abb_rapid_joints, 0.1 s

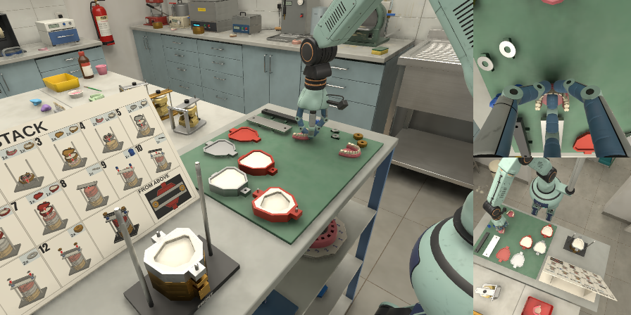R joints 19 26 104 4 42 -82, 447 -161 35, 0 0 -100, 50 87 0, 8, tips 0 -11 146, 10 5 145, -12 7 146. Torso joints 280. Base. Camera 49 588 476, 59 -61 -53, -74 -67 -5
MoveAbsJ [19.4,26.2,104.5,3.7,42.2,-82.0], vmax, fine, tool0;
g_MoveTo 8.4;
Set_thumb [0.0,-10.7,145.7];
Set_index [10.2,5.3,145.1];
Set_middle [-12.2,7.5,146.0];
Set_torso [280.0];
Set_base [0.0,0.0,0.0];

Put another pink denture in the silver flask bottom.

MoveAbsJ [18.9,23.8,104.4,3.4,44.6,-81.2], vmax, fine, tool0;
g_MoveTo 0.0;
Set_thumb [0.0,-4.7,142.7];
Set_index [3.2,4.3,142.1];
Set_middle [-3.2,0.5,141.0];
Set_base [-0.2,0.0,0.0];
